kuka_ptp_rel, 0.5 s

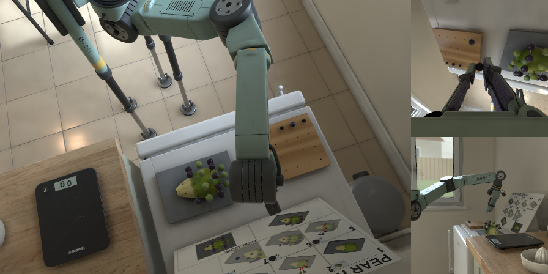R joints -34 112 90 71 78 116 -22, 782 34 1003, -15 32 -94, -27 -92 -27, 16. Torso joints 619. Base. Camera 861 -132 1699, -30 14 -94, 59 81 -6

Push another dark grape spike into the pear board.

PTP_REL {A1 13.82, A2 4.96, A3 11.41, A4 -4.04, A5 -9.00, A6 -0.56, A7 10.60}
GRIP(11.2)
